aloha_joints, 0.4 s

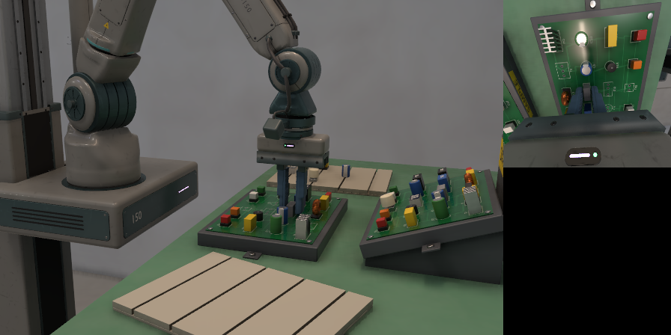R joints 19 23 12 122 -7 36 -93, 470 -67 42, 0 1 -100, -100 1 0, 17. Torso joints 440. Camera 699 -937 327, -32 92 -24, 94 33 1
[0.339, 0.401, 0.203, 2.123, -0.123, 0.632, -1.617, 0.15, 0.440]

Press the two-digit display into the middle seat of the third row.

[0.315, 0.328, 0.225, 2.126, -0.102, 0.700, -1.587, 0.15, 0.440]
